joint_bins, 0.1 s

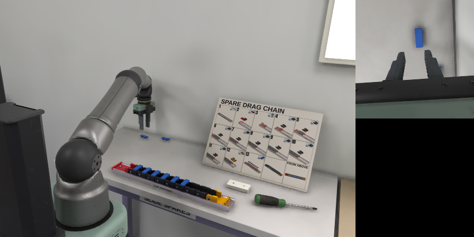R joints -13 64 19 45 -18 74 -53, 703 248 72, -1 -1 -100, 99 -16 -1, 34. Torso joints 531. Base. Camera -469 -567 603, 83 45 -32, 48 -88 2

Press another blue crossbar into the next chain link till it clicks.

126 132 128 122 128 130 128 79 128 128 128 128
